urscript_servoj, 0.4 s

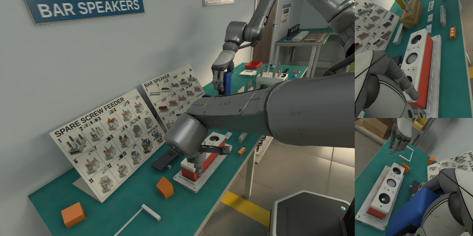R joints 130 49 -124 123 109 -11 14, 552 -1 264, -1 1 -100, 36 93 1, 36, tips 14 24 134, 26 75 135, 7 77 135, -11 47 60. L joints 86 91 -101 115 129 -38 -55, 534 366 123, 0 -1 -100, -33 95 -1, 7, tips 16 -34 135, 17 -67 135, 7 -47 80, -11 -43 71. Torso joints 647. Base. Camera 354 772 565, 44 -75 -49, -89 -45 -11
servoj([2.2665, 0.8524, -2.1572, 2.1486, 1.9096, -0.1994, 0.2397]) # right
rq_move(167) # right
set_thumb([0.014, 0.024, 0.134]) # right
set_index([0.026, 0.075, 0.135]) # right
set_middle([0.007, 0.077, 0.135]) # right
set_ring([-0.011, 0.047, 0.060]) # right
servoj([1.4943, 1.5835, -1.7618, 2.0011, 2.2518, -0.6599, -0.9542]) # left
rq_move(237) # left
set_thumb([0.016, -0.034, 0.135]) # left
set_index([0.017, -0.067, 0.135]) # left
set_middle([0.007, -0.047, 0.080]) # left
set_ring([-0.011, -0.043, 0.071]) # left
set_torso([0.647])
set_base([0.000, 0.000, 0.0000])

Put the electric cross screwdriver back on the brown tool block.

servoj([2.1681, 1.0526, -2.0643, 2.1940, 1.9944, -0.3511, 0.0081]) # right
rq_move(204) # right
set_thumb([0.018, 0.064, 0.119]) # right
set_index([0.023, 0.056, 0.129]) # right
set_middle([0.006, 0.057, 0.127]) # right
servoj([1.4936, 1.5841, -1.7620, 2.0012, 2.2516, -0.6596, -0.9552]) # left
set_index([0.017, -0.067, 0.136]) # left
